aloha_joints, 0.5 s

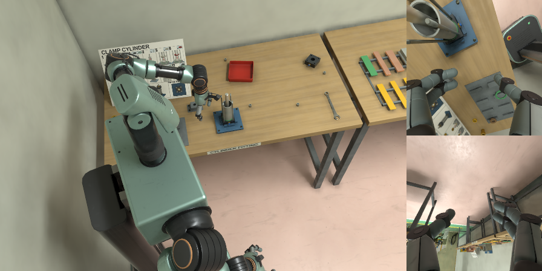R joints -46 -1 122 9 -46 -108, 283 -207 946, 51 12 -85, -23 97 0, 70, tips 0 -44 145, 12 43 147, -12 43 147. L joints -29 68 106 61 -68 64, 324 485 1007, 0 1 -100, -66 -75 -1, 64, tips 0 45 144, 12 -35 136, -12 -36 137. Torso joints 943. Base. Camera 66 -474 2317, 13 53 -84, 93 -37 -9
[-0.498, 1.186, 1.845, 1.060, -1.191, 1.123, 0.50, 0.000, 0.045, 0.144, 0.012, -0.035, 0.136, -0.012, -0.036, 0.137, -0.795, -0.011, 2.136, 0.161, -0.803, -1.892, 0.55, 0.000, -0.044, 0.145, 0.012, 0.043, 0.147, -0.012, 0.043, 0.147, 0.943, 0.000, 0.000, 0.000]

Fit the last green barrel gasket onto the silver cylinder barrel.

[-0.679, 1.148, 1.820, 0.986, -1.008, 0.779, 0.41, 0.000, 0.035, 0.135, 0.012, -0.032, 0.133, -0.012, -0.032, 0.133, -0.796, -0.011, 2.136, 0.161, -0.803, -1.892, 0.55, 0.000, -0.043, 0.145, 0.012, 0.043, 0.147, -0.012, 0.043, 0.147, 0.943, 0.000, 0.000, 0.000]
